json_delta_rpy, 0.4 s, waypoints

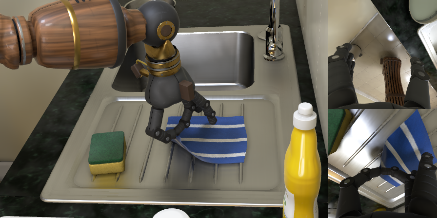R 486 -522 41, 8 1 -100, 99 14 8, 0, tips 0 -12 129, 23 89 140, 0 3 131, -23 78 145. L 699 237 210, 0 0 -100, 0 -100 0, 126, tips 0 76 145, 23 -74 147, 0 -74 147, -23 -74 147. Camera 5 -1208 603, 48 71 -51, 79 -60 -10

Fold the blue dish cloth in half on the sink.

{"right": {"position": {"x": 11.8, "y": 11.9, "z": 16.0}, "rotation": {"roll": 0.3, "pitch": -0.5, "yaw": 15.0}, "thumb": {"thumb_x": 0.0, "thumb_y": 4.9, "thumb_z": -2.4}, "index": {"index_x": 0.0, "index_y": 0.4, "index_z": 0.0}, "middle": {"middle_x": 0.0, "middle_y": -9.2, "middle_z": -5.7}, "ring": {"ring_x": 0.0, "ring_y": -0.1, "ring_z": 0.1}}}
